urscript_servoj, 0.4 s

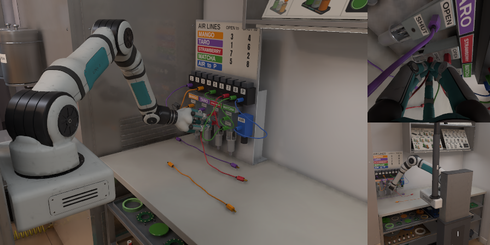R joints -38 60 84 -111 56 -140, 762 302 147, 93 -26 -28, -19 -95 25, 7, tips 0 -12 148, 8 -3 146, 6 9 147, -6 10 147, -8 -3 146. Torso joints 764. Base. Camera -85 -711 594, 55 77 -32, 81 -58 0
servoj([-0.6613, 1.0441, 1.4725, -1.9445, 0.9747, -2.4353])
rq_move(244)
set_thumb([0.000, -0.012, 0.148])
set_index([0.008, -0.003, 0.146])
set_middle([0.006, 0.009, 0.147])
set_ring([-0.006, 0.010, 0.147])
set_little([-0.008, -0.003, 0.146])
set_torso([0.764])
set_base([0.000, 0.000, 0.0000])

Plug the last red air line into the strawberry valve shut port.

servoj([-0.6637, 1.0434, 1.4754, -1.9418, 0.9765, -2.4344])
rq_move(215)
set_thumb([0.000, -0.024, 0.147])
set_index([0.015, -0.005, 0.147])
set_middle([0.011, 0.015, 0.148])
set_ring([-0.011, 0.016, 0.148])
set_little([-0.016, -0.005, 0.147])
set_base([0.000, 0.000, 0.0008])
